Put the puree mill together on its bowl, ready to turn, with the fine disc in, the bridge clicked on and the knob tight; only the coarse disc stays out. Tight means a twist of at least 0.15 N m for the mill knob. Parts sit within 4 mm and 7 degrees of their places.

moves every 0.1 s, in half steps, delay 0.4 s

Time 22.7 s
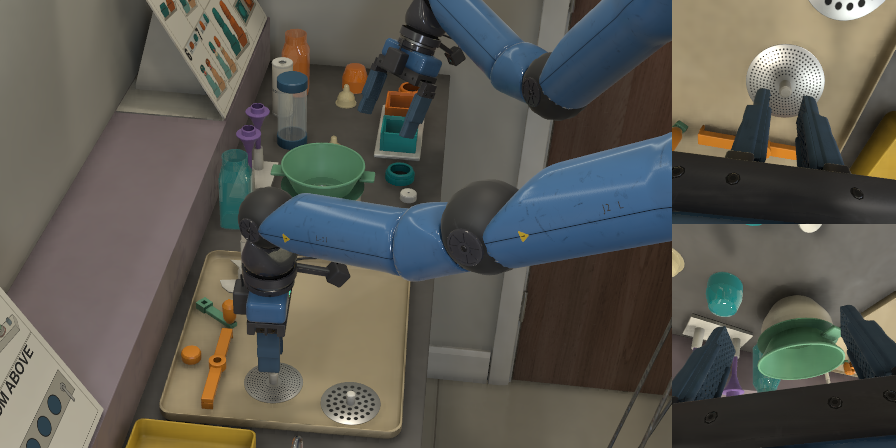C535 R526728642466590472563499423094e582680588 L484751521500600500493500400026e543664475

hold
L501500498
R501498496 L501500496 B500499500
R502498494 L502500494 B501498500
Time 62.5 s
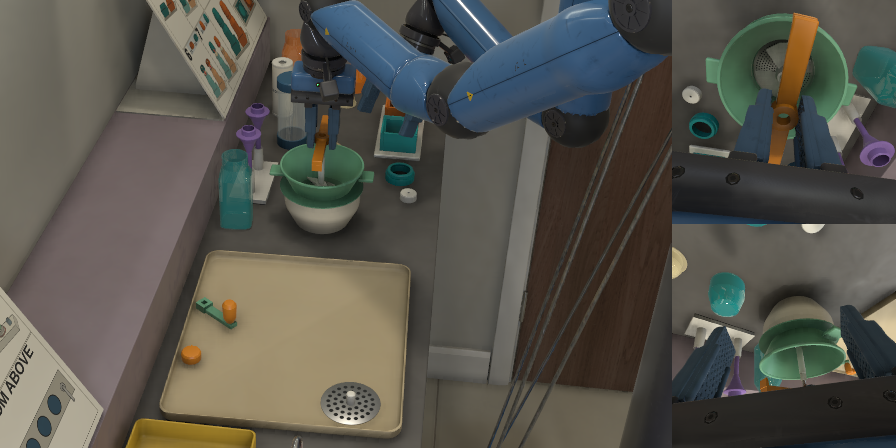C535 R526728643466590472563499423094e593698599 L500725619499600500400499510023e545667552

L500508500
L500506500
L498506499
hold
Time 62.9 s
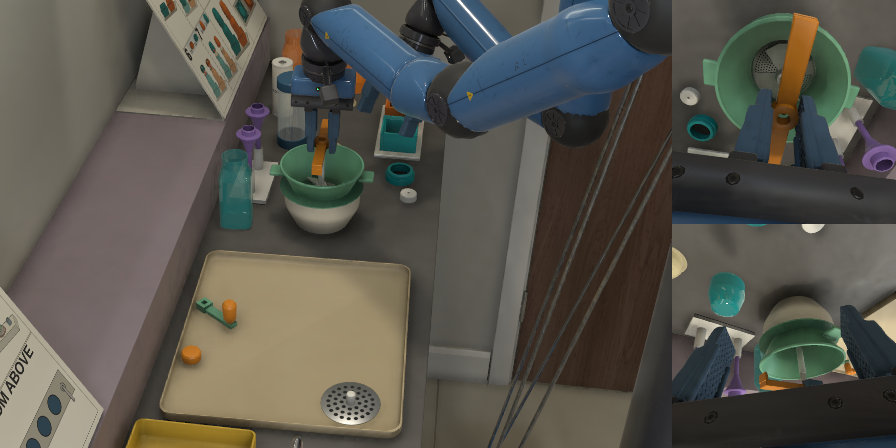C535 R526728643466590472563499423094e593698599 L500727619499600500400499510023e545667552

hold
hold
hold
L502502501
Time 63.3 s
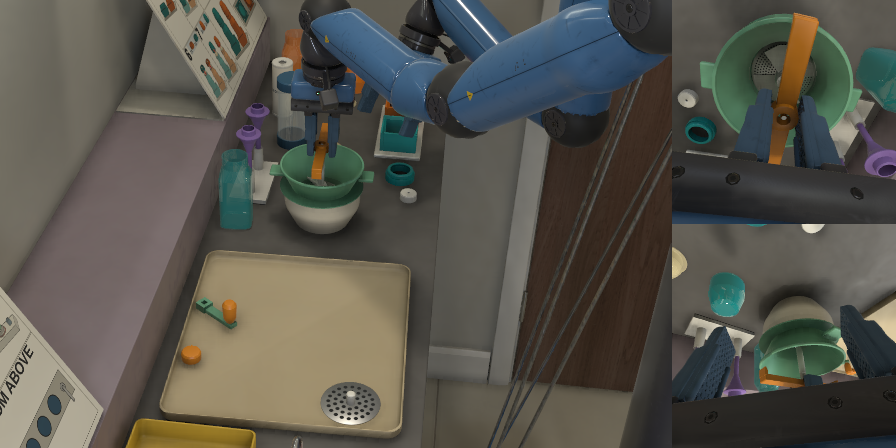C535 R526728643466590472563499423094e593698599 L500729619499600500400499510023e545667553

L502504501
L502506501
L500506500
L498506499
L498506499
L500506500
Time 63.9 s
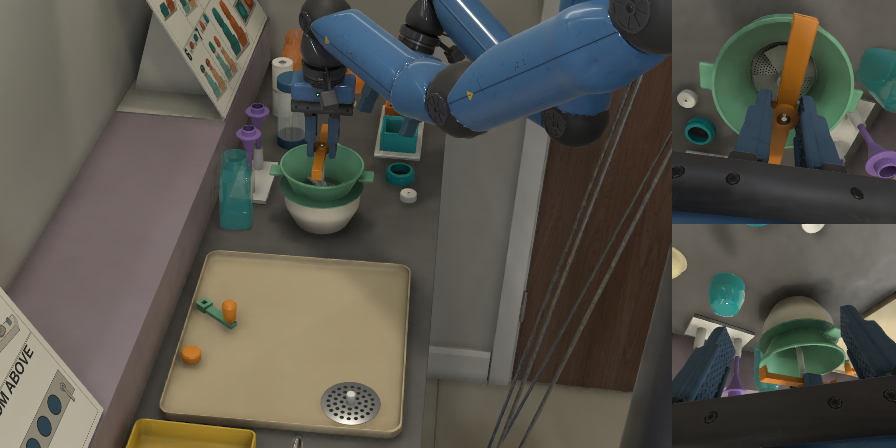C535 R526728643466590472563499423094e593698599 L500729619499600500400499510023e545667553

L502506499
L502506499
L500506500
L500506500
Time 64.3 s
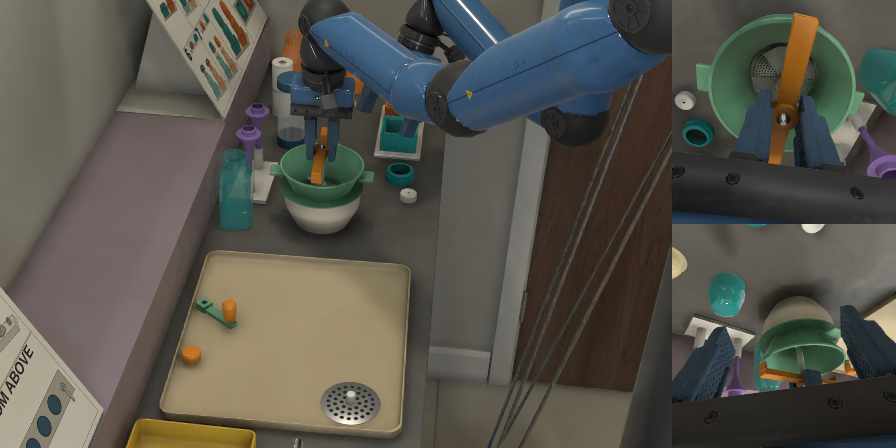C535 R526728643466590472563499423094e593698599 L500731619499600500400499510023e545667553

L500504500
L500504500
L500504500
L500506500
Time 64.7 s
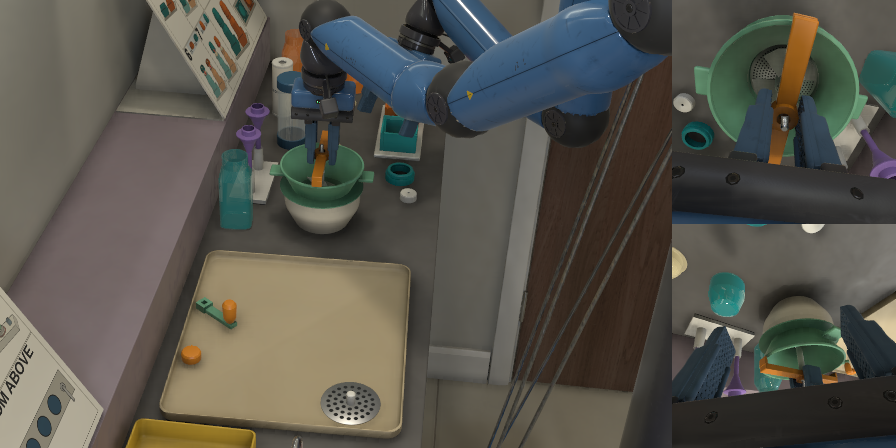C535 R526728643466590472563499423094e593698599 L500732619499600500400499510023e545667553

hold
L502504499
hold
L500504500
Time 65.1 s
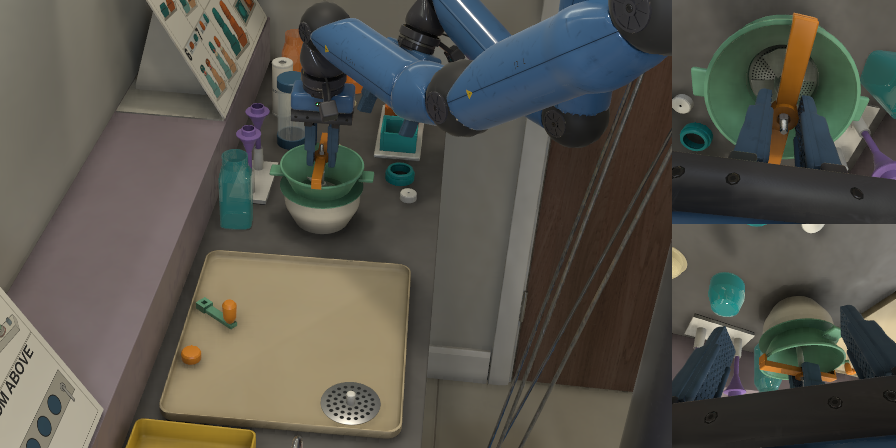C535 R526728643466590472563499423094e593698599 L500733619499600500400499510023e545667553

L500502500
L500502500
L500506500
L501506498
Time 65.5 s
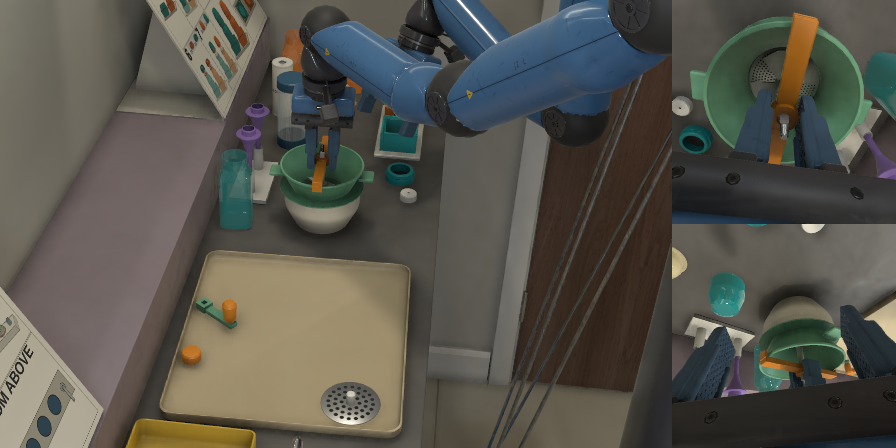C535 R526728643466590472563499423094e593698599 L500734619499600500400499510023e545667553

L500500500
hold
hold
hold
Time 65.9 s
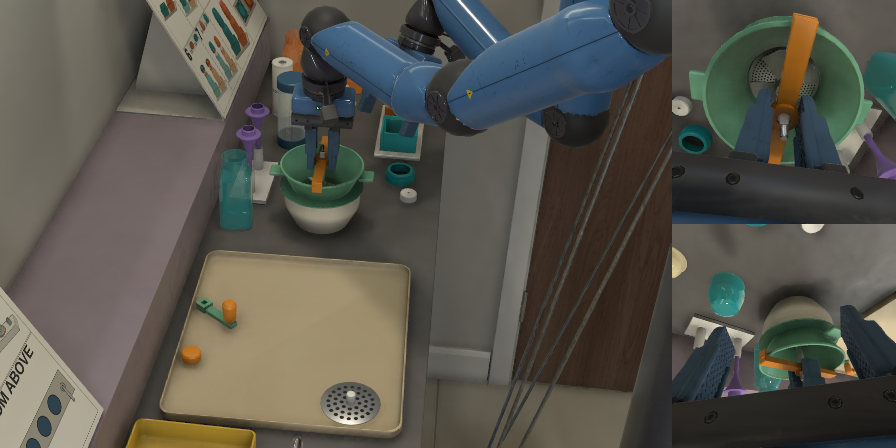C535 R526728643466590472563499423094e593698599 L500735619499600500400499510023e545667553

hold
L500498500
hold
L500500500
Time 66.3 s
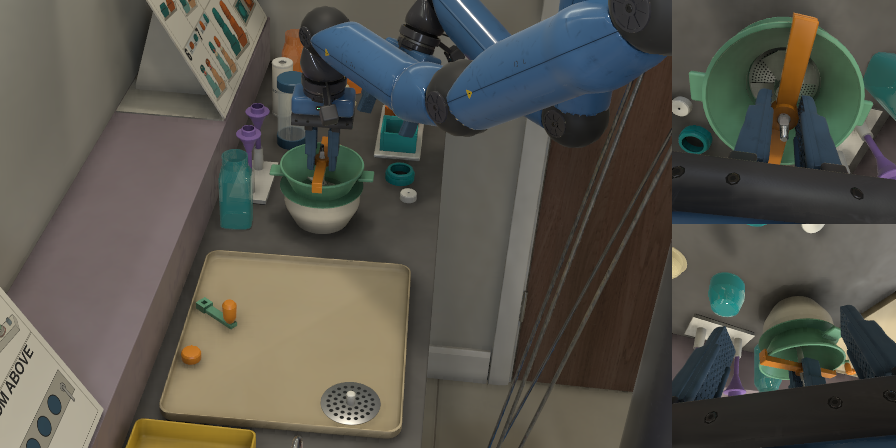C535 R526728643466590472563499423094e593698599 L500735619499600500400499510023e545667553

hold
L500502500
hold
L500504500
hold
L500506500
L500508500
hold
L500510500
hold
L500512500
